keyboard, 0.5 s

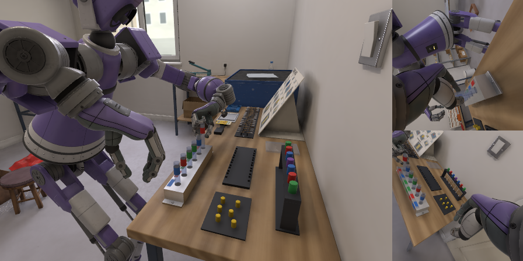R -110 206 332, 0 100 0, 98 0 19, 19, tips 15 30 125, 21 64 125, 4 64 125, -12 64 122. L 17 302 712, 1 50 -87, 100 0 2, 4, tips 16 -33 124, 16 -60 125, 6 -44 65, -10 -42 58. Base. Camera 1190, -1 37 93, 100 2 0

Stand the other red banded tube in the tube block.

L> d1 f11 x4
